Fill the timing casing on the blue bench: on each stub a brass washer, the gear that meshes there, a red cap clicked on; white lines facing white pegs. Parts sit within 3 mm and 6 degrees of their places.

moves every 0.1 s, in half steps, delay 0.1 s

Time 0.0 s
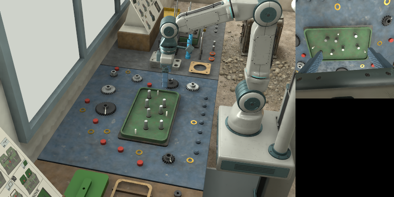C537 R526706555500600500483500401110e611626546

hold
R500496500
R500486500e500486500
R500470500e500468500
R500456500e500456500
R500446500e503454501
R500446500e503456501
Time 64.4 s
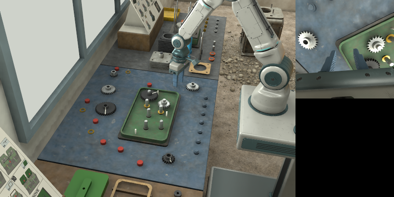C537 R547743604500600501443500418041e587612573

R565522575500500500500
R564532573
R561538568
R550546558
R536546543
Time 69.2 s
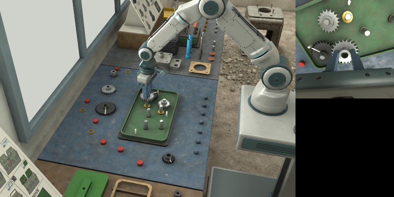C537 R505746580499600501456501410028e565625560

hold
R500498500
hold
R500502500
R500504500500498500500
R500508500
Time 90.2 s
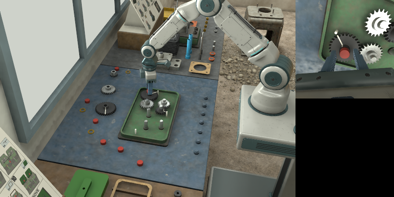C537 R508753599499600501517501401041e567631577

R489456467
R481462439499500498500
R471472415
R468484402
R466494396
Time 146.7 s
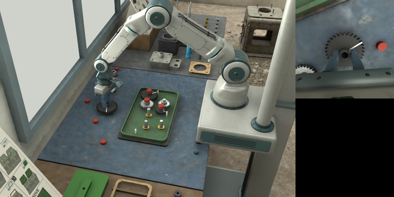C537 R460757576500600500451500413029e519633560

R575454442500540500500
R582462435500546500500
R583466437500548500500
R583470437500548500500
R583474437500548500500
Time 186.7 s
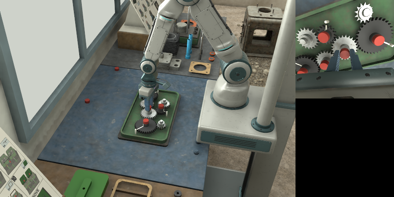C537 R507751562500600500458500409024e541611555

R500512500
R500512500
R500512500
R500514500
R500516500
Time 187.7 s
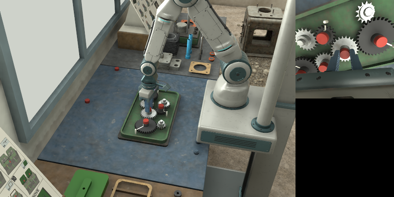C537 R507753562500600500458500409024e539612556

hold
R500500500500500500517
hold
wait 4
R497484502
R489468505
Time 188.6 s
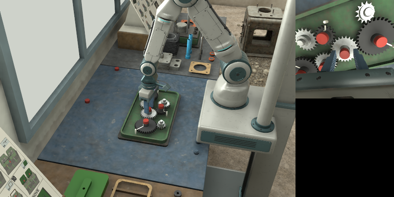C537 R507753562500600500458500409041e540612555

R465462515
R438470525
R415482534
R405492537
R400500540
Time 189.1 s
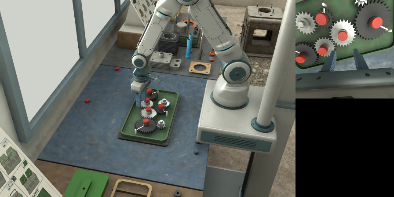C537 R494746568500600500458500409041e538613558

R399506541
R400510540
R400512540
R400516540
R400518540
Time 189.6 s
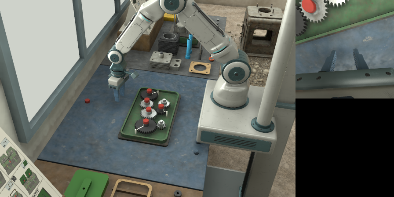C537 R469748579500600500458500409041e525626563

R402520539
R402522539
R404528538
R407532536
R419534533
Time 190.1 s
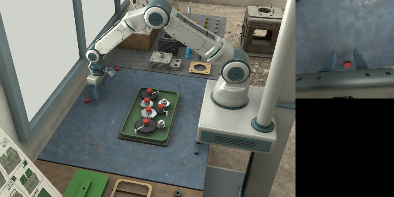C537 R444754589500600500458500409041e512646569

R432532528
R457530517
R476526510
R490516504
hold
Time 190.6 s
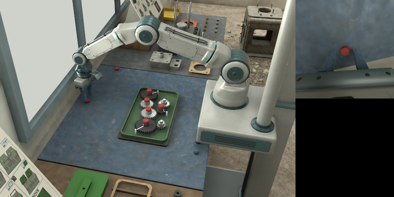C537 R432761594500600500458500409041e506661572

hold
R500498500
hold
R500502500
R500506500
R500510500
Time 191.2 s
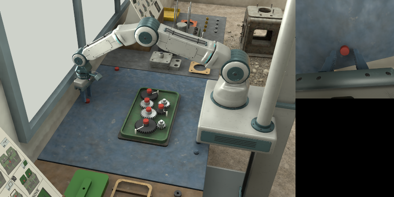C537 R432762594500600500458500409041e506661572

R500512500
R501512502
R501512502
R500512500
R500508500
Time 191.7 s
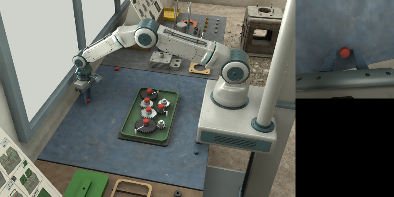C537 R432765594500600500458500409041e505663572

hold
R500500500
hold
hold
R500500500500500500460
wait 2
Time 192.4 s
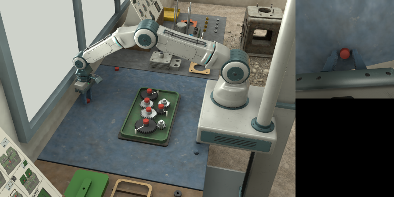C537 R432766594500600500458500409023e505663572

hold
R500492500
R504478500
R518462498
R546454495
R572454491
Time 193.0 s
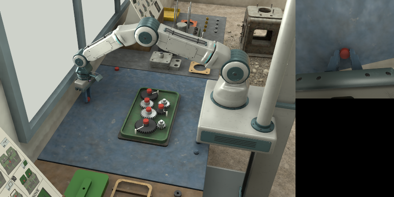C537 R434761594499600500458500409024e508655571

R591460488
R600466487
R605470487
R606474486
R608478485
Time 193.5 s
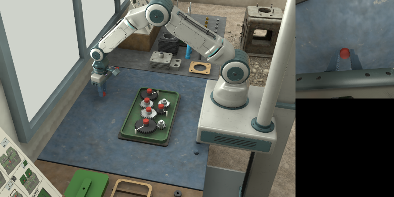C537 R458751591499600501458500409024e521631569

R606482486
R606482486
R609484487
R609486487
R609490487
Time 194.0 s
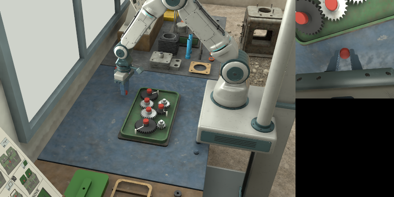C537 R485747587499600500458500409024e536616567

R606492486
R608494485
R609498487
R605502487
R590508489
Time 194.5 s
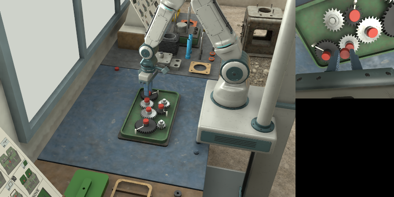C537 R512745582499600500458500409024e549607567

R569512490
R548518494
R527516498
R511510498
hold
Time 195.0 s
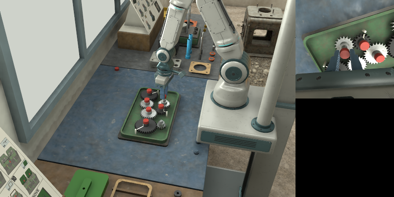C537 R526749581500600500458500409024e551606568

hold
hold
R500502500
R500504500
R501506502
R501508502
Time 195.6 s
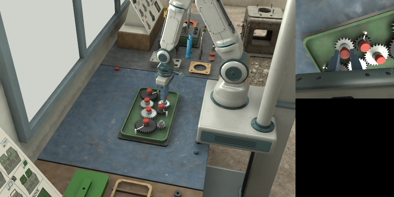C537 R526749580500600500458500409024e550607569

R500512500
R500512500
R500512500
R500512500
R500512500
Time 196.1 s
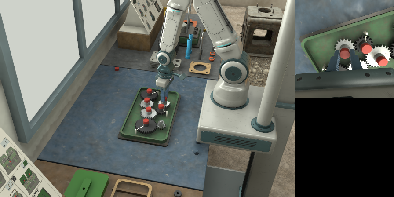C537 R526752580500600500458500409024e547609570

R500512500
R500514500
hold
R498500501
hold
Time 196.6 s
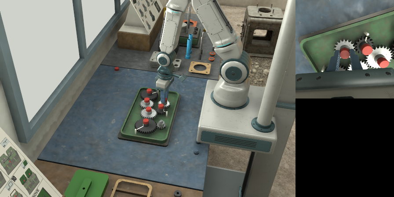C537 R526753580500600500458500409024e546609570

hold
hold
hold
hold
R500500500500500500517
hold
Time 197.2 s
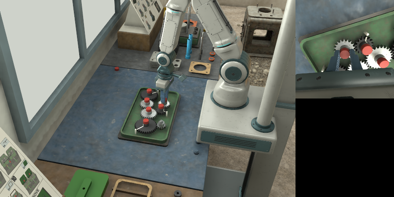C537 R526753580500600500458500409032e547609570

hold
hold
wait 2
R498482504
R492466510
R477456531501506502500
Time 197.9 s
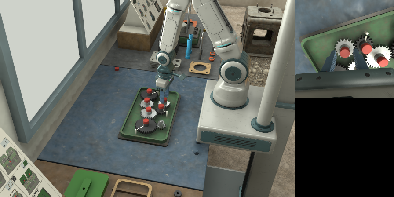C537 R525750581500600500458500409041e550607569

R461462555500512500500
R446472576500520500500
R439484587500526500500
R434494590500528500500
R433500593500528500500
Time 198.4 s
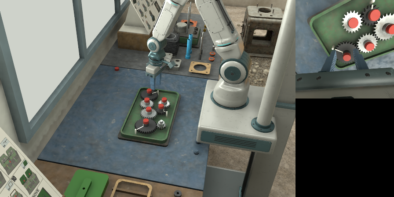C537 R513743600500600500443500418041e549608574

R433504593500528500500
R434508590501530502500
R434510590501530502500
R434512590500528500500
R435514592500528500500
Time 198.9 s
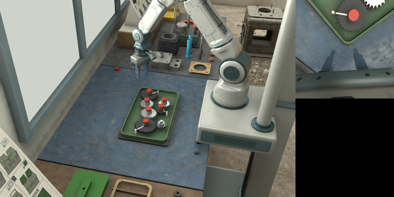C537 R496745623500600500424500435041e538619584

R434516590501528502500
R435518589503530501500
R435520589503530501500
R435524589500528500500
R435526589501528502500
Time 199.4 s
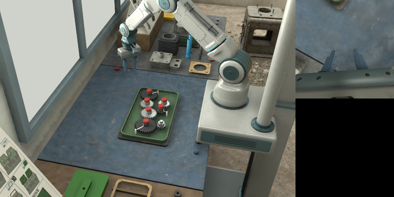C537 R480750646500600500410501456041e527637594

R435528589501528502500
R437530584501528502500
R446532576501526502500
R455534563501524502500
R470530542501518502500
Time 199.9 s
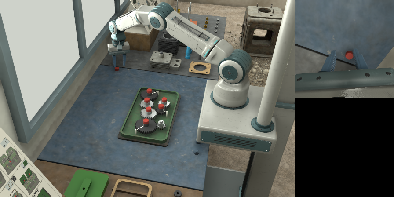C537 R466758666500600500402500478041e520663606

R482526525501512502500
R492514510
R498504504500502500500
R498500501
hold
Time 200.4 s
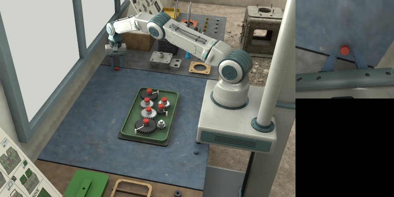C537 R464761669500600500401500484041e520671609

hold
R500500500
R499506498
R499510498
R499512498
R500512500
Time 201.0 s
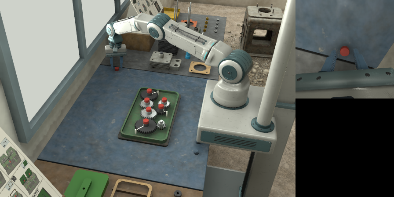C537 R463763669500600501401500484041e520672609

R500512500
R500512500
R502508499
hold
R500500500
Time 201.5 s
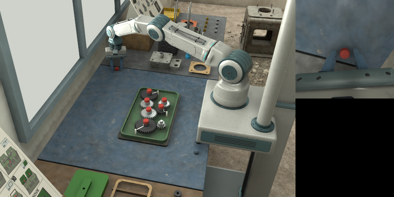C537 R464765669500600501401500484041e520674609

hold
hold
R500500500500500500460
hold
hold
